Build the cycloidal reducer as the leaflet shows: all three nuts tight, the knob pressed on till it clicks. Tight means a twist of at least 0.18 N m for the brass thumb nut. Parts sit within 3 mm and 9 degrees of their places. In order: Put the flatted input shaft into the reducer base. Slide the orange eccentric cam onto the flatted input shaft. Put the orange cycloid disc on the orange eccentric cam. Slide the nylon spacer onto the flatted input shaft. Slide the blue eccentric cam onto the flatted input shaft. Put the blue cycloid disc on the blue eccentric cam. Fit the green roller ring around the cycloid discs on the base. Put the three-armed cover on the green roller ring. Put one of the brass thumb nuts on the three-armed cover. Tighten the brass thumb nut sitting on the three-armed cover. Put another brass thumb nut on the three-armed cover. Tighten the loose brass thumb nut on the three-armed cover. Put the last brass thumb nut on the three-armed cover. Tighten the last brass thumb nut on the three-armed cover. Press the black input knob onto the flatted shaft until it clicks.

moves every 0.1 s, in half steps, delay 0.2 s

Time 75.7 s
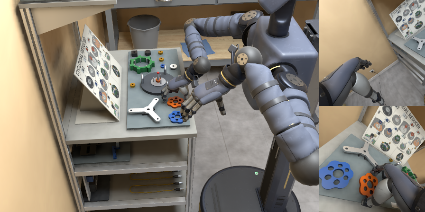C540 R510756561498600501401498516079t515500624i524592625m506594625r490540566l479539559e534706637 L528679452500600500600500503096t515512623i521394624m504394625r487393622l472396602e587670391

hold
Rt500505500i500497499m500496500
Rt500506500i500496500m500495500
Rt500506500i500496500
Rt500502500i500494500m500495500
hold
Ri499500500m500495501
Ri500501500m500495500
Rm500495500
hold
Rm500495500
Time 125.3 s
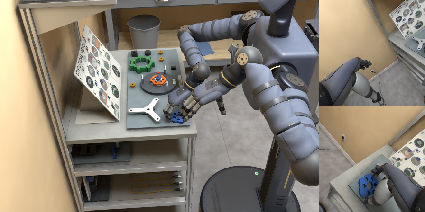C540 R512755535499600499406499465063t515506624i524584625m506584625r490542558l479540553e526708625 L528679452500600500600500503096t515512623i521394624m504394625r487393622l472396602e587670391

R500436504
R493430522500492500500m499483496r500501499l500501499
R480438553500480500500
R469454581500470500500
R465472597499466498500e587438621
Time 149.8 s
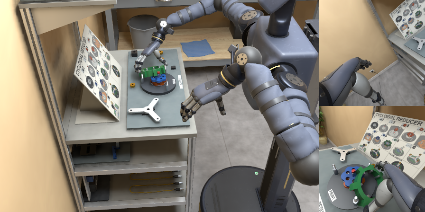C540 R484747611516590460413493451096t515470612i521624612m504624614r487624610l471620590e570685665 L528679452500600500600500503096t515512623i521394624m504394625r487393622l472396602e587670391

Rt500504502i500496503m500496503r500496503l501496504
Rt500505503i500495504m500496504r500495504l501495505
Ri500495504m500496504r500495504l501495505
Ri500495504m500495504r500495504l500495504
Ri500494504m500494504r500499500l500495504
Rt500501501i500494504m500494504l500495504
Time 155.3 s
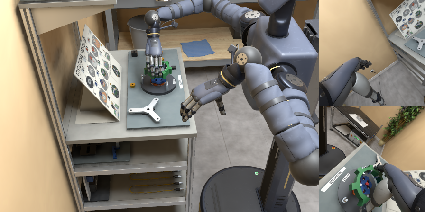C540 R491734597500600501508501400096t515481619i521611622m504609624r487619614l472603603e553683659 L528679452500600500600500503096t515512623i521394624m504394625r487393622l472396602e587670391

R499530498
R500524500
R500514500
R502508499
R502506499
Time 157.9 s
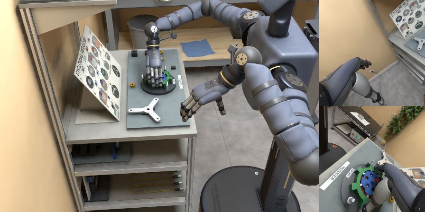C540 R491749597501600502508502400096t515480619i521610622m504609624r487618615l472603603e552688658 L528679452500600500600500503096t515512623i521394624m504394625r487393622l472396602e587670391

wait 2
R500500500t500508502i499491503m501496501r500498501
Rt500501500i500499500m500500501r500500501
Rt500498499i500501499m500502499r500502499l500502499
Rt499497498i500502499m500502498r500503498l500503498
Rt498496498i500503498m500503497r500503497l500504497
Rt500494496i500508494m500509494r500507494l500510493
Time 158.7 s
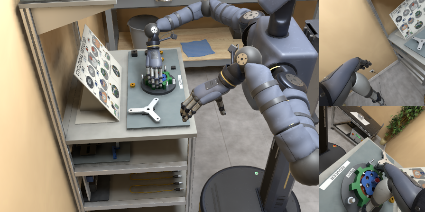C540 R491749597501600502508501400096t516478618i521613621m504611623r487620614l472605602e552688658 L528679452500600500600500503096t515512623i521394624m504394625r487393622l472396602e587670391

Rt501493495i500509493m500510493r500507493l500512491
Rt500496497i500507495r500504497l500509492
Ri500503498m500504497r500499501
Rt500501500r500495504l500502498
Rt500501500r500496503
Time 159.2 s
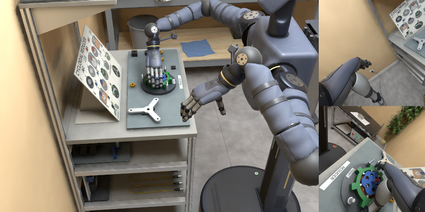C540 R491749597501600502508502400096t515471613i521622614m504622615r487626609l472616593e552688658 L528679452500600500600500503096t515512623i521394624m504394625r487393622l472396602e587670391

hold
hold
R500482500
R500462500
R500446500498500501500e504478505
R503440501496500501500
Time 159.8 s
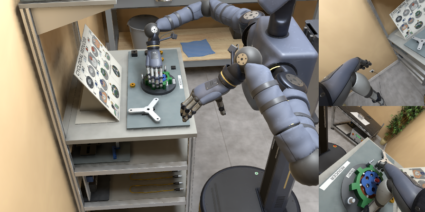C540 R491745597501600502508502400096t515472613i521622614m504623615r487623611l472618592e553687658 L528679452500600500600500503096t515512623i521394624m504394625r487393622l472396602e587670391

R503450501
R500466500
R500484500
R500496500
R500500500
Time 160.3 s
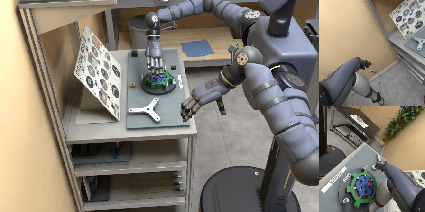C540 R491734597500600500508500400096t515472613i521622614m504623615r487623611l472618592e554683659 L528679452500600500600500503096t515512623i521394624m504394625r487393622l472396602e587670391

hold
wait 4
R500502500
hold
hold
hold
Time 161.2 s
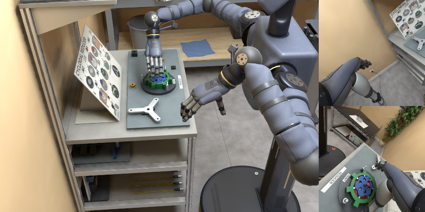C540 R491735597500600500508500400096t515472613i521622614m504623615r487623611l472618592e553684659 L528679452500600500600500503096t515512623i521394624m504394625r487393622l472396602e587670391

Ri500499501
R500498500t500503503i501495504m500497502r500491504l499500500
Rt502508506i502490508m501492506r500456505l501480512
Rt500513508i502492506m502487508r502426481l505443510
Rt502512506i501488506m502487508r502434456l507426482
Rt501508504r506466454l507447455
Rt499504501r502493478
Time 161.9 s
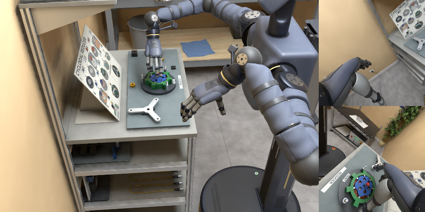C540 R491734597500600500508500400096t516484621i523609623m506610623r489547592l473559601e553684659 L528679452500600500600500503096t515512623i521394624m504394625r487393622l472396602e587670391

Rr500499491l502498484
Rr500500496l501501495
hold
R499498498t500511502i501497500m500495500
R496492489t500519502i501491500m500488500
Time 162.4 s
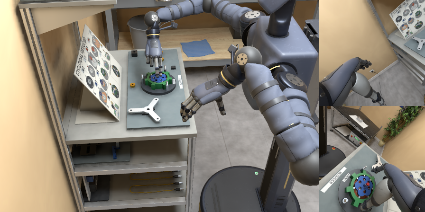C540 R491734597500600500508500400096t515488622i523602626m506606625r490540566l479539560e553684659 L528679452500600500600500503096t515512623i521394624m504394625r487393622l472396602e587670391

R490486474m500488500
R479490450t500512500i500495498m500488500
R470500428t500512500i500493499m500488500
R464506413t500513500i500489500m500488500e439502457
R462508407500502500500t500512500i500488500m500488500
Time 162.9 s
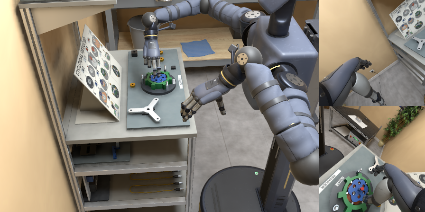C540 R486733585501600500508500400060t515512625i524588625m506586625r490540566l479539560e546684654 L528679452500600500600500503096t515512623i521394624m504394625r487393622l472396602e587670391

R462506406t500509500i500488500m500488500
R462506406t500502500i500489500m500489500
R462508406499502503500t500502500i500495500m500495500
R462510406t500499500m500499500
R462516407t501508498i500497499m500497499r500500499l500500499e449502428
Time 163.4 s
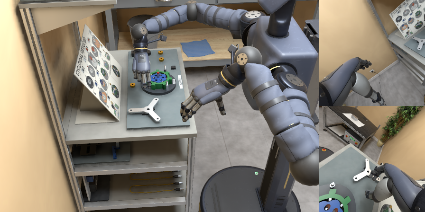C540 R476735562501600500507500400035t515521625i524572626m506571625r490540566l479539560e529686639 L528679452500600500600500503096t515512623i521394624m504394625r487393622l472396602e587670391

R465526415t500500499i500499500m500499500r499500500l500499500e455506427
R478544442501502502500t500508498i499495499m500496499r500500499l500500499
R490558474t500498501i500501500m500501500r500500501l500500501
R498550494t500506499i500497499m500497499r500500499l500501499
R500534500t500496501i500501501m500501501r500500501l500500501
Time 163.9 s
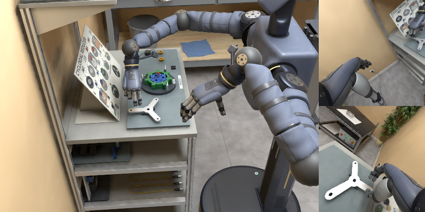C540 R468745544500600501506501400028t515526624i523570625m506569625r490540566l479539559e519690624 L528679452500600500600500503096t515512623i521394624m504394625r487393622l472396602e587670391

R501516502m500501501
hold
hold
hold
hold
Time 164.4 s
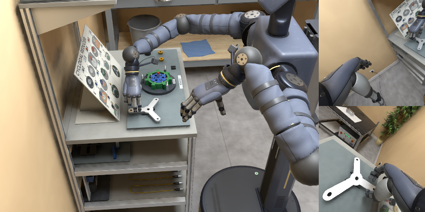C540 R468748544500600500506500400031t515524624i523570626m506570625r490540566l478539560e520693623 L528679452500600500600500503096t515512623i521394624m504394625r487393622l472396602e587670391

hold
hold
R502508499
R503516501
R503522501
R500520500
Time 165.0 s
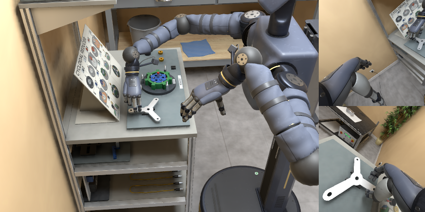C540 R469751544500600500506500400032t515523624i523570626m506570625r490540566l478539560e520694623 L528679452500600500600500503096t515512623i521394624m504394625r487393622l472396602e587670391

R500516500
R500510500
hold
hold
hold
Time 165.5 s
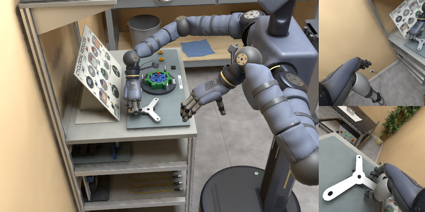C540 R469754544500600500506500400032t515523624i523570626m506570625r490540566l478539560e520695623 L528679452500600500600500503096t515512623i521394624m504394625r487393622l472396602e587670391

Rt500505500i500494500m500495500
hold
Ri500493500m500495500
Rt500504501i500493500m500494500
Rt500499500i500498499
Rt500501500i500497499m500499500
Rt501516495i499491497m500494497r500500498l501500498
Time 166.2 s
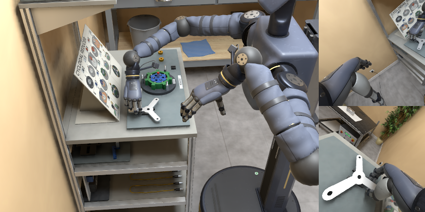C540 R469753544500600500506500400021t515527625i524563626m506563626r490540566l478539560e520695623 L528679452500600500600500503096t515512623i521394624m504394625r487393622l472396602e587670391

Rt503530489i498485495m499488494r500500497l501500497
Rt504538483i497480492m499484491r500500497
Rr500500497l501500497
Ri497479492m499483492r500500497
Rr500500497l501500498
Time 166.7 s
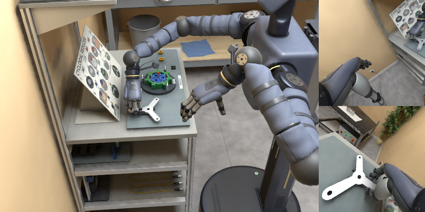C540 R469754544500600500506500400018t515529624i524562626m506562625r490540563l479539557e520695623 L528679452500600500600500503096t515512623i521394624m504394625r487393622l472396602e587670391

Ri496479492r500500497l500500498
hold
Rr500501497l500500498
hold
hold
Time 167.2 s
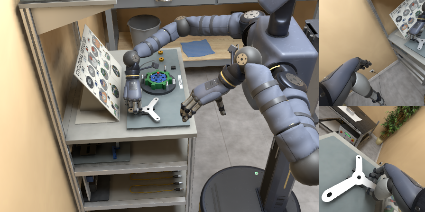C540 R469754544500600500506500400018t515529624i525562626m505562625r490540559l479539554e520695623 L528679452500600500600500503096t515512623i521394624m504394625r487393622l472396602e587670391

R501496502r499501499l500501499
R501490502
R500478500
R500464500r500501499l500501499
R501442502e497468508
R504428509499500498500e499460513
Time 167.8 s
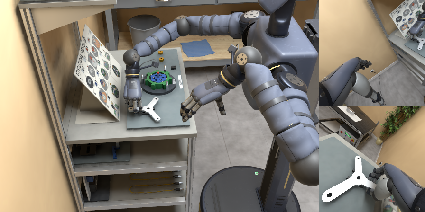C540 R469751545500600500506500400018t515529624i525562626m505562625r490541557l479540552e520694623 L528679452500600500600500503096t515512623i521394624m504394625r487393622l472396602e587670391

R508428538e510464531
R514442570500500496500e526476550
R518464596500500494500e536484561
R519480606502498493500e540488560
R520490608502498493500e546492559
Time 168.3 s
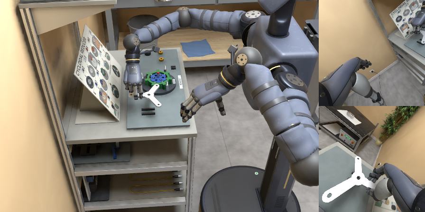C540 R471735555501600500506500400018t515529624i525562626m505562625r490542556l478541551e525686634 L528679452500600500600500503096t515512623i521394624m504394625r487393622l472396602e587670391

R521490605502500493500t506537483i495479491r500501499l500501500e547494555
R521492604502500493500e544496547
R521492599502500493500e542492542
R518500585502500493500
R512506566
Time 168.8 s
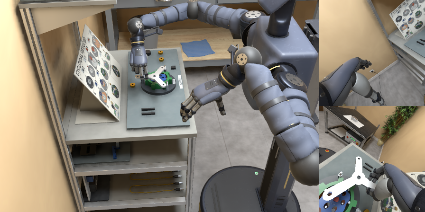C540 R477732585507600501506501400017t516529624i522562626m505561625r490543556l478542551e537684648 L528679452500600500600500503096t515512623i521394624m504394625r487393622l472396602e587670391

R505516536
R502518512
R500512500
R499504498
Rt503537483m501485493
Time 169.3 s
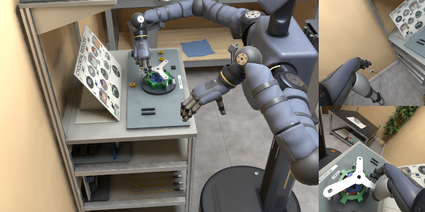C540 R479735595509600501506501400017t516529624i522562626m505561625r490543556l478542551e541685651 L528679452500600500600500503096t515512623i521394624m504394625r487393622l472396602e587670391

hold
hold
hold
hold
R500502500499498498500
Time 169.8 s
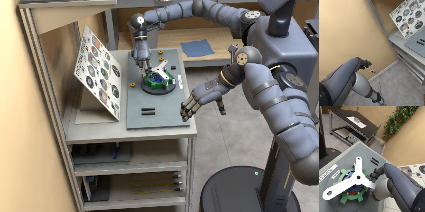C540 R479735594509600502506501400018t515529624i522562626m508562625r490543556l478542551e541685650 L528679452500600500600500503096t515512623i521394624m504394625r487393622l472396602e587670391

R500506500499496496500
R500508500499494496500
R500508500499494496500
R500504500499494498500
R500502500
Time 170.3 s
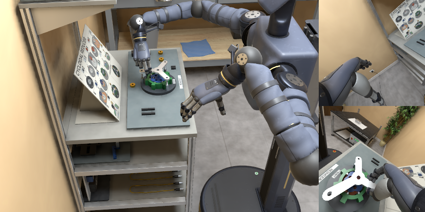C540 R479737594511599501510500400018t515529624i522562626m508562625r490543556l478542551e539686649 L528679452500600500600500503096t515512623i521394624m504394625r487393622l472396602e587670391

R500504500
R502506499
R502506499
R500508500
R501508502
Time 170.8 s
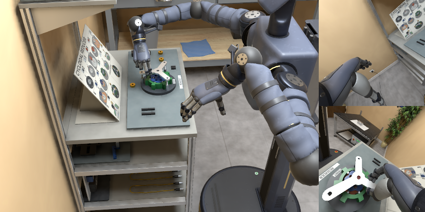C540 R479738594511599501512500401018t515529624i522562626m508562625r490543556l478542551e539687649 L528679452500600500600500503096t515512623i521394624m504394625r487393622l472396602e587670391

R500508500
R500506500
R500508500
hold
hold
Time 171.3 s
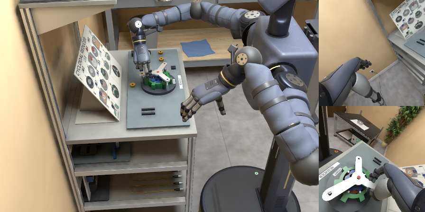C540 R479740595511599501511500401018t515529624i522562626m508562625r490543556l478542551e539688649 L528679452500600500600500503096t515512623i521394624m504394625r487393622l472396602e587670391

hold
hold
R500494500
R500490500
R502488499t505537483i498480492
R502490499
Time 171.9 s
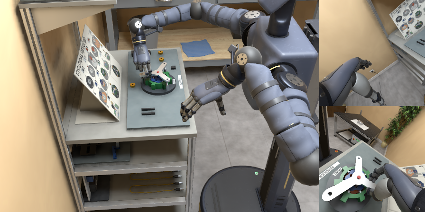C540 R479739595511599501512500401018t515529624i523562626m508562625r490543556l478542551e539687649 L528679452500600500600500503096t515512623i521394624m504394625r487393622l472396602e587670391

hold
hold
R500498500
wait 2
R500500500500502500500
R500502500500506500500
R500502500500508500500
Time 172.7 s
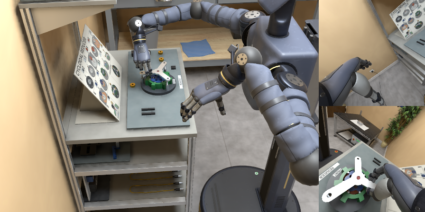C540 R479738594511599501511500401018t515529624i524562626m508562625r490543556l478542551e539687649 L528679452500600500600500503096t515512623i521394624m504394625r487393622l472396602e587670391

R500502500498508501500
hold
R500502500499504498500
R500502500
R502506499
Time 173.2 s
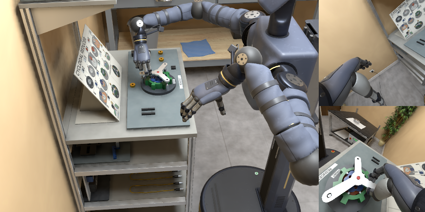C540 R479739595511599499505499400018t515529624i524562626m508562625r490543556l478542551e540687650 L528679452500600500600500503096t515512623i521394624m504394625r487393622l472396602e587670391

R502506499
R500506500
hold
hold
hold
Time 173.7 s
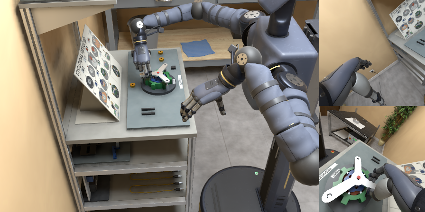C540 R479741594511599499505499400018t515529624i524562626m508562625r490543556l478542551e540688650 L528679452500600500600500503096t515512623i521394624m504394625r487393622l472396602e587670391

R502510499
R502520499t506537482
R500520500
R500512500
R500506500
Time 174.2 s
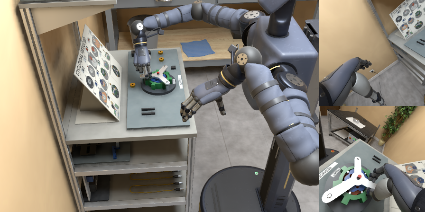C540 R479744594512599499505499400017t515530624i524562626m508562625r490543556l478542551e540689649 L528679452500600500600500503096t515512623i521394624m504394625r487393622l472396602e587670391

hold
R500506500500500500500
hold
R498500501
hold
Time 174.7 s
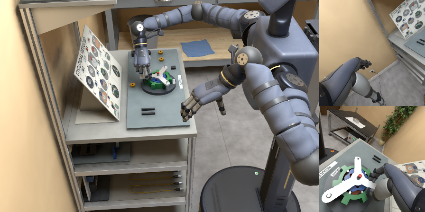C540 R479744594511599499505498400017t515529624i524562626m508562625r490543556l478542551e541689650 L528679452500600500600500503096t515512623i521394624m504394625r487393622l472396602e587670391

hold
hold
R500500500
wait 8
Rt504522492i498489496m498490496
Rt500502500i500499500m500499500
Rt500499500i500501500m500501500
Rt500498500i500503500m501503500
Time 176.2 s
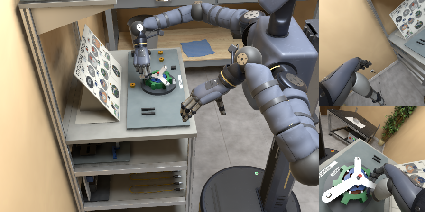C540 R479744594511599499505499400018t516529624i524562626m507562625r490543556l478542551e540689649 L528679452500600500600500503096t515512623i521394624m504394625r487393622l472396602e587670391

Rt500498499i500504500m501504500
Rt500496499i500507499m500506500r500499502l500499501
Rt500497500i500505500m499507501r500499504l501498503
Rt500499501m499506501r500497504l501498506
Rm498502501r500499505l500500504
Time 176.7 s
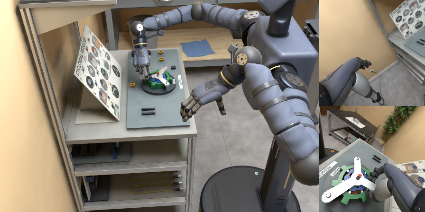C540 R479744594511599499505499400031t515523624i524569625m508569625r490542558l478541552e540689649 L528679452500600500600500503096t515512623i521394624m504394625r487393622l472396602e587670391

Rt500501500i500499500m499499500l500500502
Rt500501500r500500502l500500502
Rr500500502
Rm500499500r500500502
R500494500t500499500i500501500m500501500r500500502l501500501
R502482499r500500502
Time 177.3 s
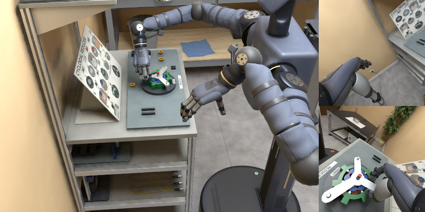C540 R479744594511599499505499400031t515524624i524569626m506570625r490540563l478540558e540689649 L528679452500600500600500503096t515512623i521394624m504394625r487393622l472396602e587670391

R503462501
R501438502l500499501
R504430516501502502500
R513444544501504502500
R521474571501506504500
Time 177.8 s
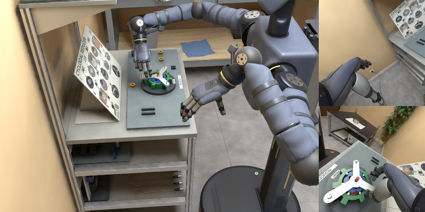C540 R479734595511599499505499400033t515523624i524570626m506571626r490540566l479539559e541686651 L528679452500600500600500503096t515512623i521394624m504394625r487393622l472396602e587670391

R524508585500506504500
R524530589500508504500e556496534
R524538591501508504500e555494530
R524536589502508506500
R524536589501508504500
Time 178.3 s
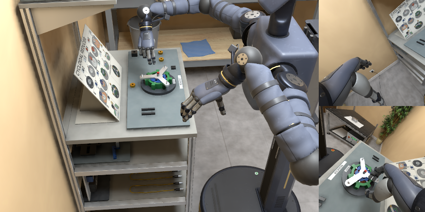C540 R485733615507600499498499400033t515523624i524570626m506571626r490540566l479539559e555684660 L528679452500600500600500503096t515512623i521394624m504394625r487393622l472396602e587670391

R524536589500508504500
R524536591500508506500
R522536586502506506500
R520532574501506504500
R514528554
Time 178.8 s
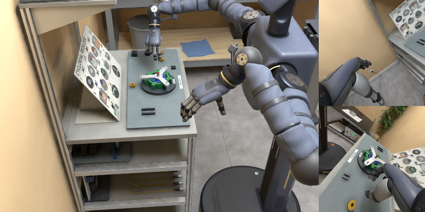C540 R491743639502600500491500400033t515523624i524570626m506571626r490540566l479539559e567684664 L528679452500600500600500503096t515512623i521394624m504394625r487393622l472396602e587670391

R508524531501502502500
R505518513
hold
hold
hold
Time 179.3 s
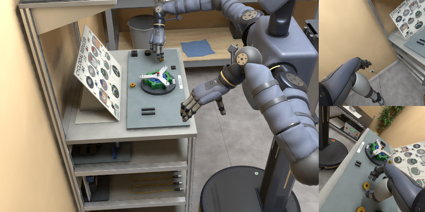C540 R494749649500600500489500401033t515523624i524570626m506571626r490540566l479539559e569685665 L528679452500600500600500503096t515512623i521394624m504394625r487393622l472396602e587670391

hold
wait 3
R500508500500502500500
R500518500
R502524499
R502524499
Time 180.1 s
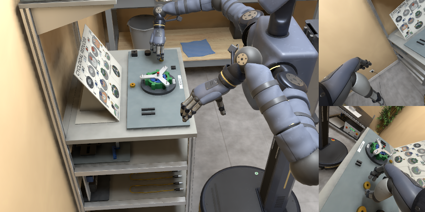C540 R494751649500600500488500401033t515523624i524570626m506571626r490540566l479539560e569685665 L528679452500600500600500503096t515512623i521394624m504394625r487393622l472396602e587670391

R500518500
R500510500
hold
R500502500
hold
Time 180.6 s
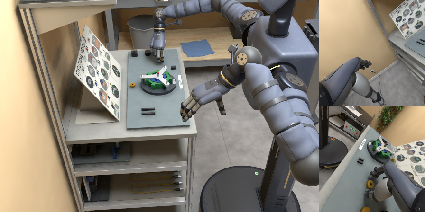C540 R494755649500600500488500401033t515523624i524570626m506571626r490540566l479539560e568686664 L528679452500600500600500503096t515512623i521394624m504394625r487393622l472396602e587670391

hold
Rt500504500i500494500m500495500
Rt500505500i500493500
Rt500505500i500493500m500494500
Rt500505500i500493500m500494500
Rt500504500m500494500
Rt500501500i499497499m500499500
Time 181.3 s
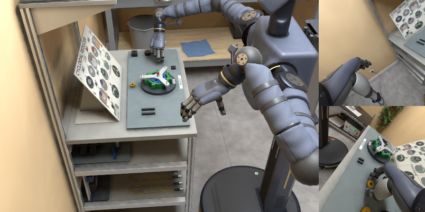C540 R494755649500600500488500401021t515528625i524563626m506564626r490540566l479539559e568686664 L528679452500600500600500503096t515512623i521394624m504394625r487393622l472396602e587670391

Rt500506498i499495498m500498498
Rt501511497i499494498m500496498r500500497l501500498
Rt501515496i499492498m500494498
Rr500500497l501500497
Rt502514496i498491497m499494497r500500497l501500497
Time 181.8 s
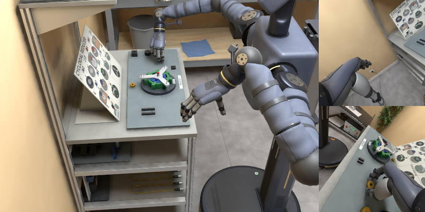C540 R494755649500600500488500401019t515528624i524561626m507563625r490540564l479539558e568686664 L528679452500600500600500503096t515512623i521394624m504394625r487393622l472396602e587670391

Rr500500497
Rr500500497l500500498
R502498499m500494498r500500497l500500498
R501486497
R502472493500498500500r500501498l500501498
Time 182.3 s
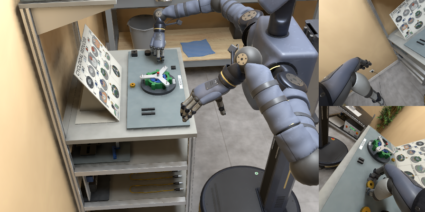C540 R494755649500600500488500401018t515529624i524561626m506562625r491540559l479539554e568686664 L528679452500600500600500503096t515512623i521394624m504394625r487393622l472396602e587670391

R503462475500492500500
R506458455500488500500
R509454434500482500500r499501499l500501499
R511452423500478500500
R512450414500476500500e489488498
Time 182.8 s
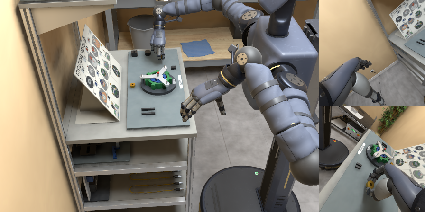C540 R496746640500600500497500400018t515529624i524561626m506562625r490541557l479540552e569684665 L528679452500600500600500503096t515512623i521394624m504394625r487393622l472396602e587670391

R514450413499476498500r500501499l500501499
R513452418499478498500
R512460425500480500500
R507484441498484501500
R506506459497488499500
